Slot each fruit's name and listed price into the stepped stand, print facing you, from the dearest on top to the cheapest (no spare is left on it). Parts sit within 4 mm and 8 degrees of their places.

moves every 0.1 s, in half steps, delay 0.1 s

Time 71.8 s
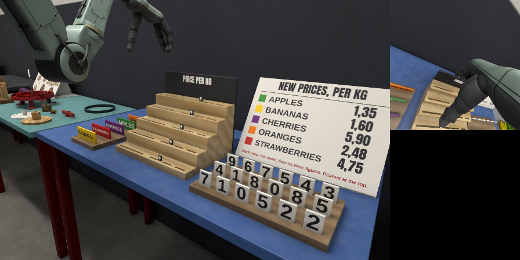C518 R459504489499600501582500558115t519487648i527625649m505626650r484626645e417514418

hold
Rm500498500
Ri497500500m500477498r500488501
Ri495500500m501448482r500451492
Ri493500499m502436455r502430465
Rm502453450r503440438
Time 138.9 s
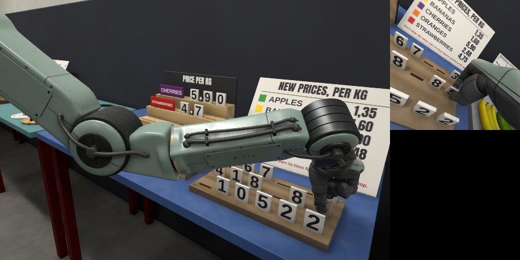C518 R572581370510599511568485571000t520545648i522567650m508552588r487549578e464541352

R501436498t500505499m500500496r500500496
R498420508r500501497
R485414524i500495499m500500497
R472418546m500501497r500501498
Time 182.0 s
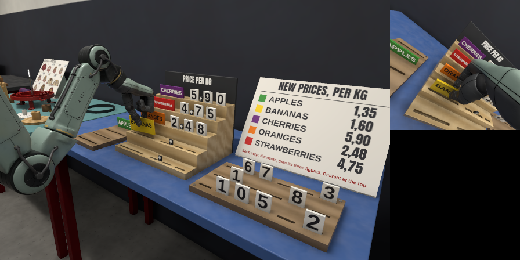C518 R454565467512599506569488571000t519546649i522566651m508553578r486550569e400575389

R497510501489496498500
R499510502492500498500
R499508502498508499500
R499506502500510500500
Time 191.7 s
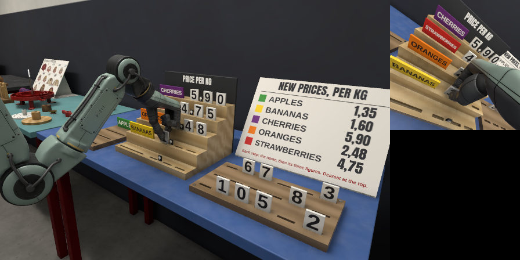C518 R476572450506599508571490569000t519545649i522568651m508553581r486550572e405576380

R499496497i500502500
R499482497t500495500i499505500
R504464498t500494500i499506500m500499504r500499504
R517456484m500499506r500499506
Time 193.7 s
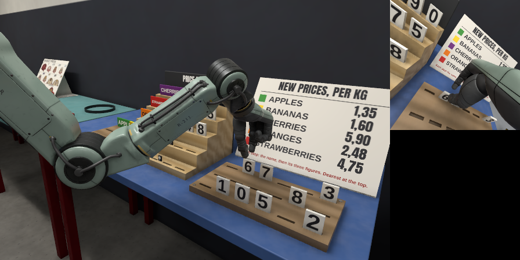C518 R541575417509599511568486572006t519538649i521574651m507552589r486549579e442562373

R498536503
R496518502
hold
R499502502
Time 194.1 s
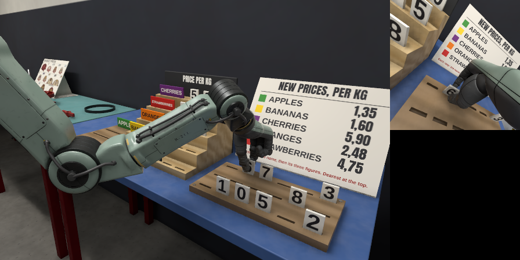C518 R541582417510599511568485572006t519538649i521574651m507552589r486549579e440563373

hold
hold
R500500500
Rt500505500i500495500
R500502500t500506500i501494500
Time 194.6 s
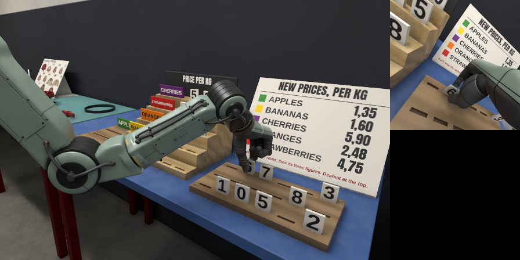C518 R541582417510599511568485572006t519538649i521574651m507552589r486549579e439563373

Rt500506500i501493500
Rt500506500i501493500
Rt500505500i501493500
Rt500502499i500496499
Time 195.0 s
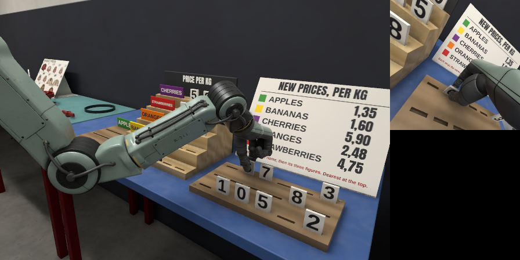C518 R541582417510599511568485572000t520545649i522567652m507552589r486549579e439563373

Rt501505498i501493497m500500498r500500498
Ri500496498m501500496r500500496
R497494501
R497484501m500500496r500500497
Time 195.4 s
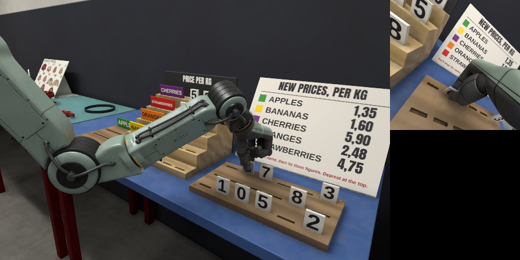C518 R541582417510599511568485572000t520543649i522564651m508552587r486549577e439563373

R496462500m500500496r500501497
R492438498
R474428501
R449428504499502502500
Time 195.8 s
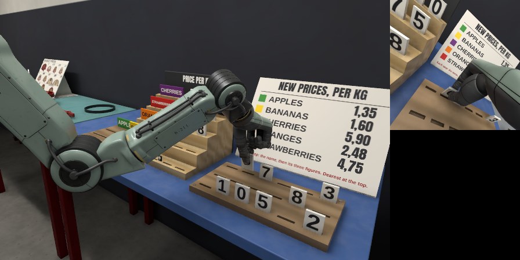C518 R539572417510599511568485572000t520543650i522563650m508552582r486550573e441562374

R424440510
R408454517
R402472523498502503500
R400484530
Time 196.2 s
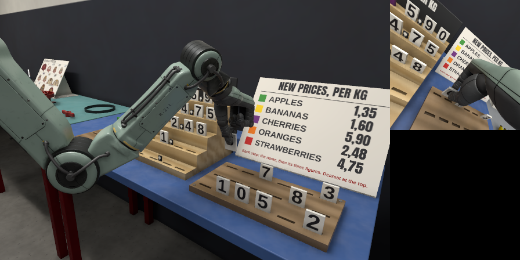C518 R522560420511599511569485571000t520543650i522563650m508552582r486550573e434566376

R402494539
R406500546500500504500
R411508554500502504500
R420518559498502503500
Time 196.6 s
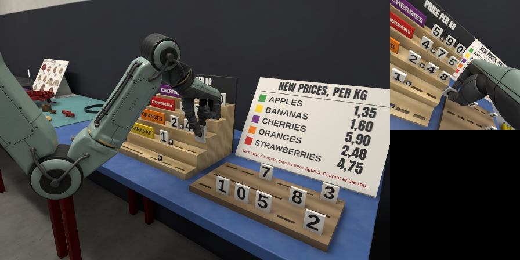C518 R500559429509599510570486570000t520543650i522563650m508552582r486550573e422571379

R436524552
R458524538
R480520521
R495516509
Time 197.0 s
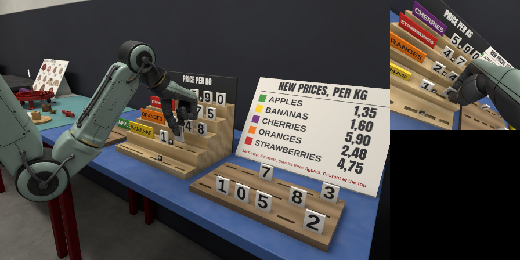C518 R488564439509599509571488569000t520543650i522563650m508552582r486550573e414574380

R501510503
hold
hold
R504510500497500505500
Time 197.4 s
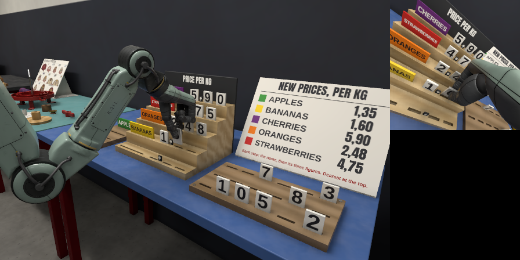C518 R488566439508599509571488569000t520543650i522563650m508552582r486550573e413574380

R508518502497498510500
R506518501
R502514501499500502500
R500514500
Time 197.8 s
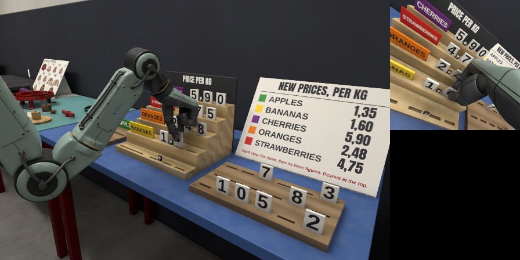C518 R489569439504600507571492570000t520543650i522563650m508552582r486550573e414574380

R499514502
R500512500
R500508500
R500504500
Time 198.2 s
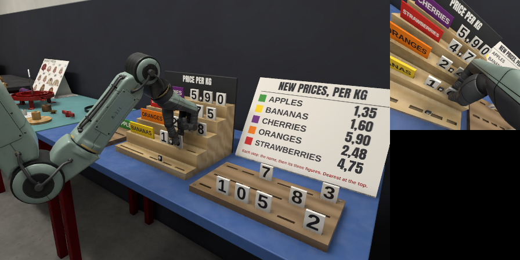C518 R489572440504600507571493570000t520543650i522563650m508552582r486550573e413574379

hold
hold
R501502498t500504499i500499500
R499504497t500499500i500501500
R498504496
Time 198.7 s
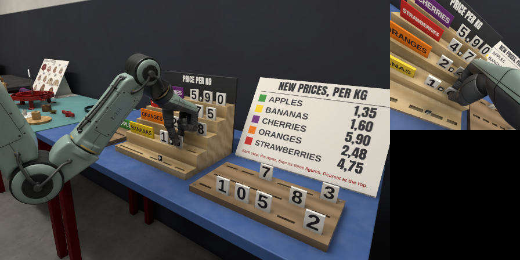C518 R489572439504600507571492570000t519543649i522564651m508552582r486550573e413574379

R498502496t500499500i500501500
R497502493t500499500
R495500492t500498500i499502501
R497484493t500495500i499505501
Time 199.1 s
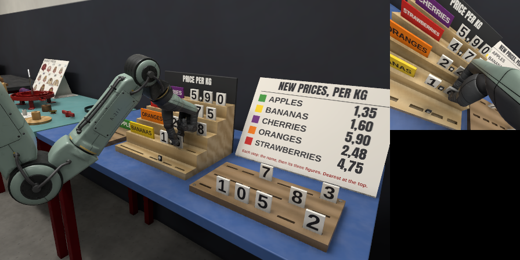C518 R489572439504600507571492570000t519541650i522566651m508552582r486550573e412575379

R501466491t500494499i499510498m500500504r500499503
R513458478i498513498m500500505r500499505
R528462458501500498500t500498500i499510497m500500503r500499505
R543472437t500501500i500502500m500500503
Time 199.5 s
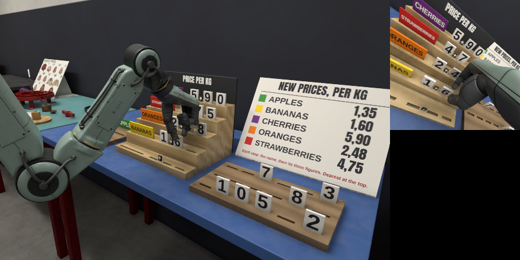C518 R492564434505600508571491570011t519535649i520579650m508552586r487548578e418573379

R556484419501498498500t500503500i500496501m500500503r500500502
R562496413501498498500i500495501
R562506413502498497500
R563512415
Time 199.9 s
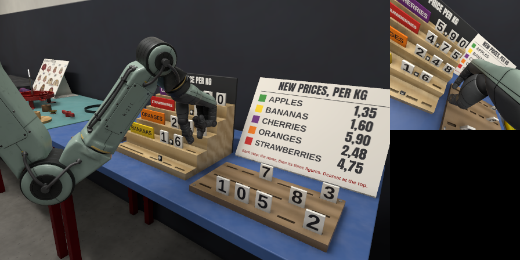C518 R505563415506599509570489571006t519538649i521575650m508552589r486548579e425571373

R565516416500500496500
R564522415
R560526412502500497500
R559530414502498497500
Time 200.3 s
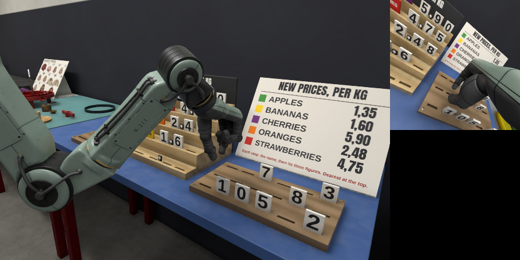C518 R517567398508599510569487571006t519538649i521574650m508552589r486548579e429570367

R555536421
R542544442499500497500
R528550461
R512546479499500497500
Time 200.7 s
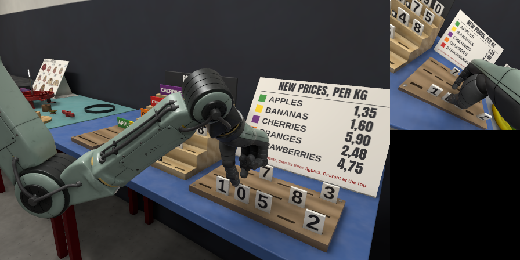C518 R528576383509599512568486572006t519538649i521574650m508552589r486548579e432568360

R503536495
R500520500
hold
hold
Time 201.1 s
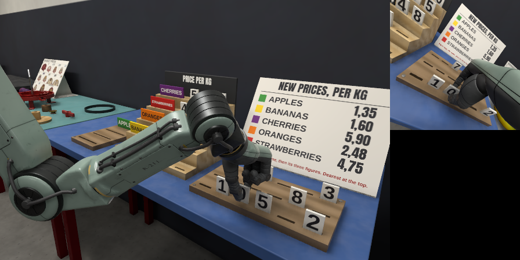C518 R529582381510599511568485572006t519538649i521574650m508552589r486548579e430569359

hold
R500502500t500503500i500496500
R500504500t500505500i501494500
R500504500i501494500
Rt500505500i501494500
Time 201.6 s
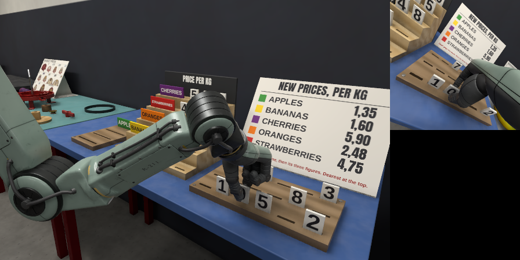C518 R529582381510599511568485572000t519542649i522569650m508552589r486548579e430569359

Rt500505500i500494500
Rt500505500i501494500
Rt500502499i500496499
R500498500t501504498i501494497m500500497r500500498
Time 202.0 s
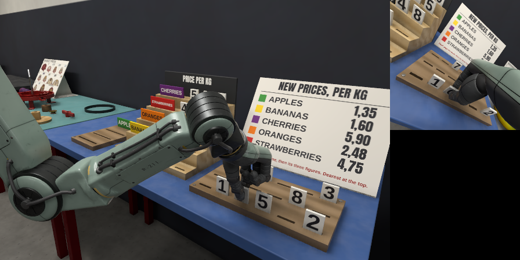C518 R529582381510599511568485572000t519545649i522566651m508552589r486548579e430569359

R499488502t501505498i501495498m500500496r500500496
R499474502i501497498
R496448502t500506498m500500496r500500496
R494430506
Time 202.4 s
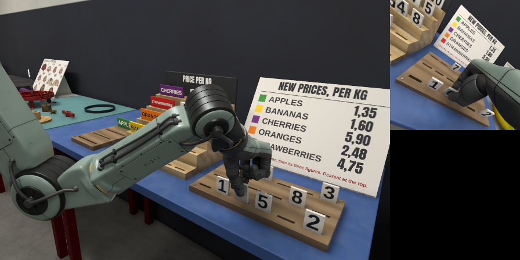C518 R529576382510599511568485572000t519543649i523563650m508552585r487548575e432568359

R492416516
R490408529t501507498i500499499m500500498r500501498
R476420547499502502500
R464438563
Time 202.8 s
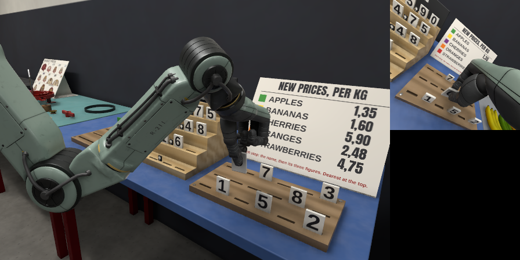C518 R526558388510599511569485571000t519542649i523563650m508552582r486549572e439564361

R454460575
R447480583501502503500
R447496587
R448508590499502502500
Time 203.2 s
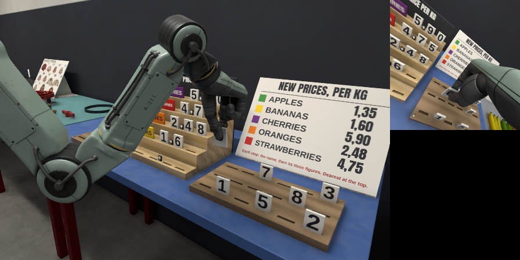C518 R515552406509599510570486570000t519542649i523563650m508552582r486549572e436565370

R447520587
R447528580499500502500
R450534570
R455536562501502503500
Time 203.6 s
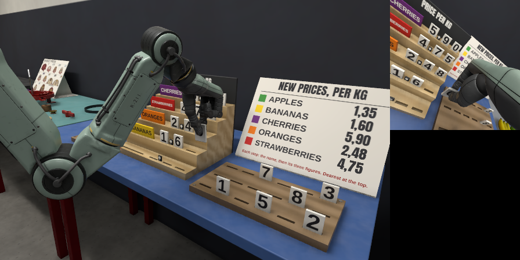C518 R503558424508599509571488570000t519542649i523563650m508552582r486549572e426570377

R468534546
R481530528500500500500
R491522511
R498514503
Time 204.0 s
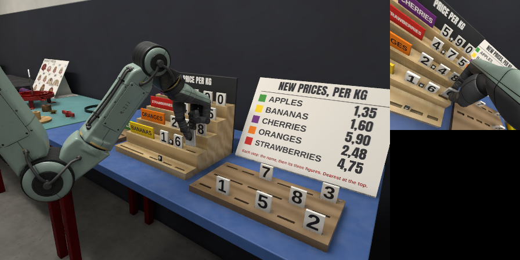C518 R498565431508599508571489569000t519542649i523563650m508552582r486549572e419572378

R500506500t502507498i500500499
hold
R501500498
hold
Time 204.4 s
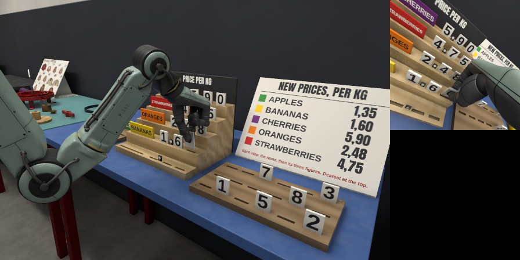C518 R498565431508599509571488569000t519542649i522563650m508552582r486549572e419573378

R500500500
hold
R503504502499502502500
R509512501499506506500
R509518501499508506500
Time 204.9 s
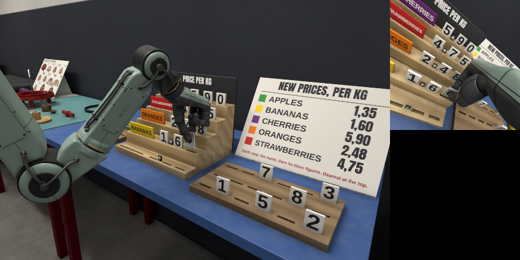C518 R499566431507599508572489568000t519542649i522563650m508552582r486549572e419572378

R504518500
R500516500
R500516500
R500516500
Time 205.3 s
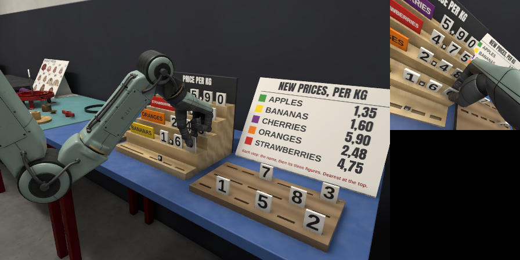C518 R500570431505600508574491566000t519542649i522563650m508552582r486549572e418573378

R500512500
hold
hold
R501504498499500502500t501504499
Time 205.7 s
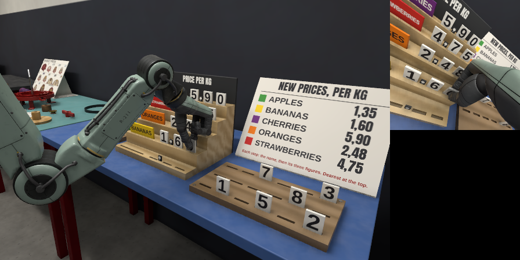C518 R500572431505600508574491566000t519542649i522563650m508552582r486549572e417573378

R499506497t500499500
R498506496i500501500
Rt500499500
R497504493t500499500i500502501
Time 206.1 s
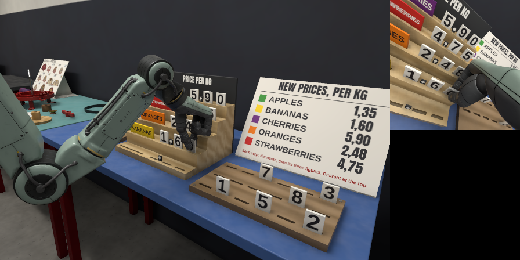C518 R500572431504600508574492566000t519541649i523563650m508552582r486549572e417573377

R495500492t500499500i499503501
R496486495t500495500i499506501
R497466498t500493500i498512499m500500504r500499504
R485448510t500495500i498516499m500500506r500499505
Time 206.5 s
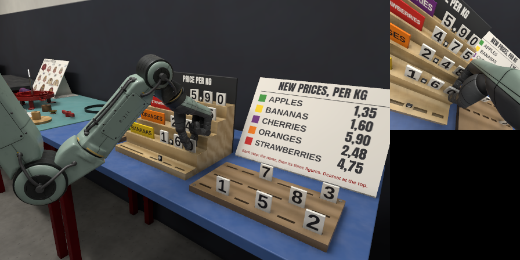C518 R499570430504600507574492566003t519538649i522568652m508552582r486549572e418573378

R467440524t500498500i499509497m500500506r500499506
R448446543501498498500t500501500i500501499
R436456559t500502500i500495500m500500502r500500502
R427464566501498498500t500503500i500496501r500500501
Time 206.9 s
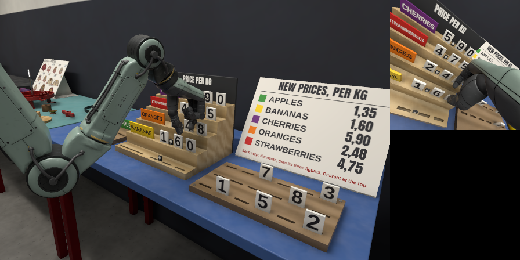C518 R490558437505600508574491567011t519535649i521577650m508552588r487548579e420571384

R422472567t500503500
R424478568500496500500i500499500
R428480573
R432486578502498501500
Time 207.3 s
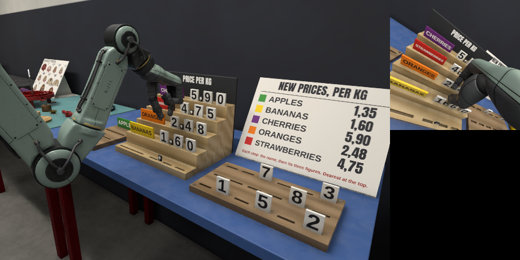C518 R473552453507599508573490568006t519538649i521574651m508552589r487548579e415570394

R433490579503498499500
R433496579501496498500
R432500578501496498500
R433502576
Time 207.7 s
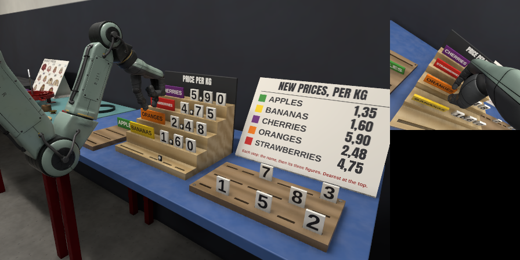C518 R458550470507599509571489569006t519538649i521574650m508552589r487548579e409569402

R436506576503498499500
R437510581
R439516585503498499500
R443522582503496499500
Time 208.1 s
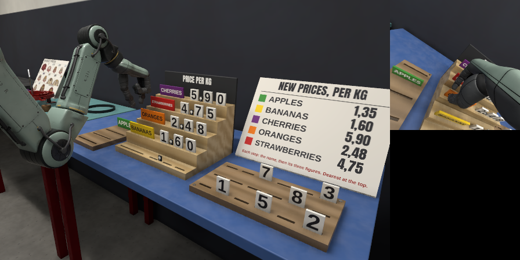C518 R444552488508599510571488570006t519538649i521574650m508552589r487548579e401567410

R447528580
R451538580502498497500
R456546581
R460560569503498499500
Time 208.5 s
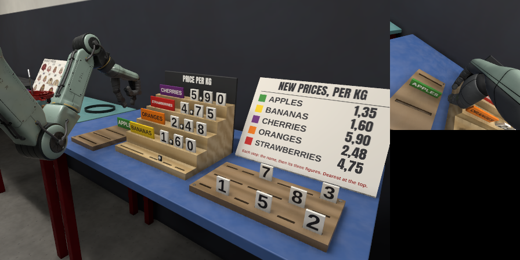C518 R432560507510599510569486571006t519538649i521574650m508552589r487548579e395565415

R470572554
R483576532503498499500
R495572516
R500558504
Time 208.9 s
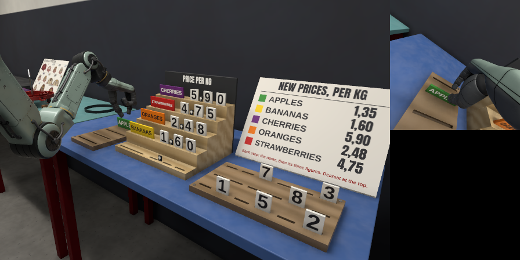C518 R426575517510599510568486572006t519538649i521574650m508552589r487548579e392567413

R503540499
R503520499
hold
hold
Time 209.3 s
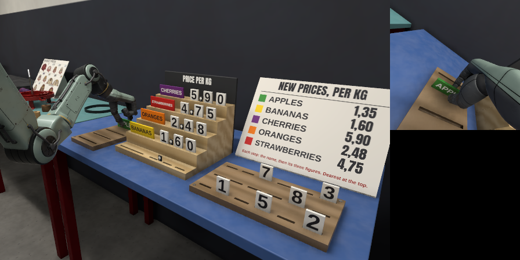C518 R426582518510599511568485572006t519538649i521574650m508552589r487548579e392568410

hold
R501502498t500504500i500495500
R501504498t500506500i501494500
Rt500506500i501494500
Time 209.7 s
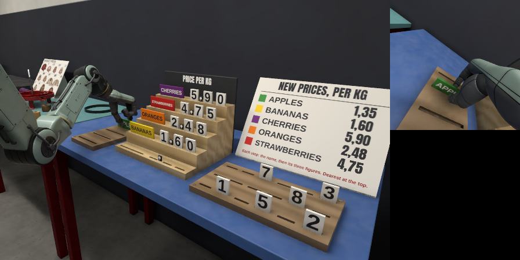C518 R427582517510599511568485572003t519540649i521572651m508552589r487548579e392568410

Rt500506500i501493500
Rt500506500i501494500
Rt500502499
Rt501505498i501494498m500500499r500500499
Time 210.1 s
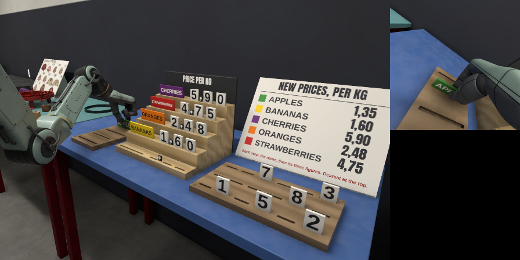C518 R427582517510599511568485572000t519545650i522567652m508552589r487548579e392568410

R501500498t501507497i501492497m500500496r500500497
R501488498r500500496
R501472498t500509497i501492497m500500496
R500452496t500508498m500500496r500500497
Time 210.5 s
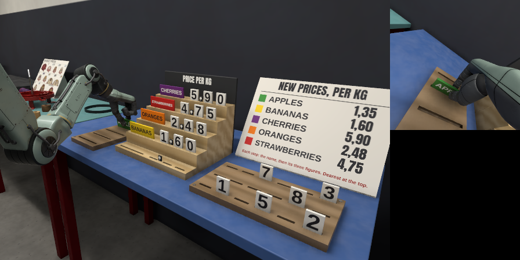C518 R427580517510599511568485572000t519545649i522566651m508552585r487548576e392568410

R498442487t501508498m500500496r500500497
R492442460
R487452429m500500496r500501497
R490462408
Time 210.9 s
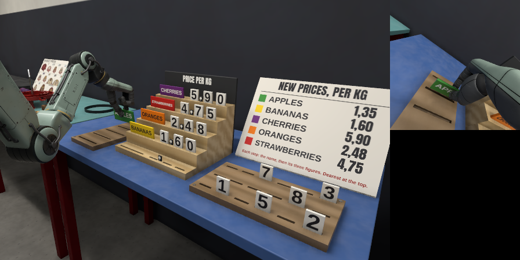C518 R425568508510599512568484572000t519546649i522566651m508552580r487548572e392568409

R495470396496502500500
R502480393m500501499r500501498
R509490393
R520500393496502500500
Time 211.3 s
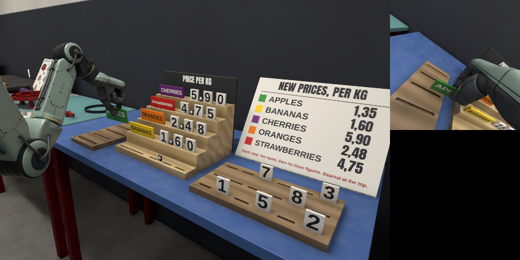C518 R425563485511599511569485571000t519546649i522566651m508553578r487550570e391574396

R528508396493502500500
R540512403
R553516413494500499500
R564524433494502499500
